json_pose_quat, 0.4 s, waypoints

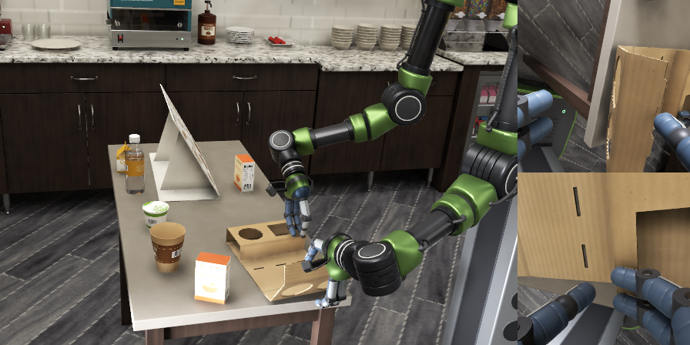R 408 -97 67, -11 33 -94, 30 -89 -34, 12, tips 0 -15 146, 12 14 146, -12 14 146. L 421 230 128, 19 -56 -80, 27 -76 60, 81, tips 0 50 146, 12 -49 147, -12 -49 147. Base. Camera 670 1296 811, -9 -92 -38, -100 7 6
{"right": {"position": [0.408, -0.097, 0.067], "rotation": [0.173, -0.972, -0.157, 0.026], "gripper": 0.012, "thumb": [0.000, -0.015, 0.146], "index": [0.012, 0.014, 0.146], "middle": [-0.012, 0.014, 0.146]}, "left": {"position": [0.421, 0.230, 0.128], "rotation": [0.310, 0.936, 0.159, 0.051], "gripper": 0.081, "thumb": [0.000, 0.050, 0.146], "index": [0.012, -0.049, 0.147], "middle": [-0.012, -0.049, 0.147]}, "base": [0.000, 0.000, 0.000]}

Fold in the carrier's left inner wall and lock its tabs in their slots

{"right": {"position": [0.407, -0.099, 0.054], "rotation": [0.171, -0.972, -0.156, 0.028], "gripper": 0.047, "thumb": [0.000, -0.016, 0.146], "index": [0.012, 0.047, 0.151], "middle": [-0.012, 0.050, 0.151]}, "left": {"position": [0.432, 0.202, 0.106], "rotation": [0.339, 0.926, 0.156, 0.057], "gripper": 0.057, "thumb": [0.000, 0.040, 0.146], "index": [0.012, -0.040, 0.147], "middle": [-0.012, -0.040, 0.147]}}
